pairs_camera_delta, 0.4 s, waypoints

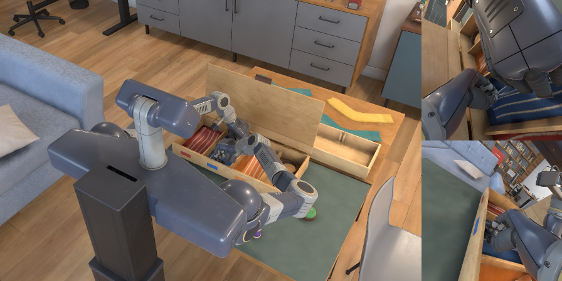R 40 83 1683, -20 65 73, -71 -61 34, 0, tips 16 42 122, 21 57 124, 4 57 124, -13 55 122, -28 56 109. L 106 13 1766, -12 56 82, -92 -38 12, 0, tips 15 -40 124, 22 -52 126, 5 -50 125, -13 -47 122, -27 -49 110. Base. Camera 1207, 0 -75 -66

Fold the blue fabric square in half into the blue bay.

R: position x=+2 y=+3 z=-1 rotation rx=-0.1 ry=+0.0 rz=-0.1 thumb thumb_x=+0 thumb_y=+3 thumb_z=-1 index index_x=+0 index_y=-2 index_z=-1 middle middle_x=+0 middle_y=+1 middle_z=+1 ring ring_x=+0 ring_y=+0 ring_z=+0 little little_x=+0 little_y=+0 little_z=+0 | L: position x=+1 y=+2 z=-1 rotation rx=+0.3 ry=+0.0 rz=+0.1 thumb thumb_x=+1 thumb_y=-9 thumb_z=-3 index index_x=-1 index_y=+8 index_z=-3 middle middle_x=+0 middle_y=+2 middle_z=-1 ring ring_x=+0 ring_y=-1 ring_z=+0 little little_x=+0 little_y=-1 little_z=+0 | base forward=+0 left=+0 turn_left=+0.0
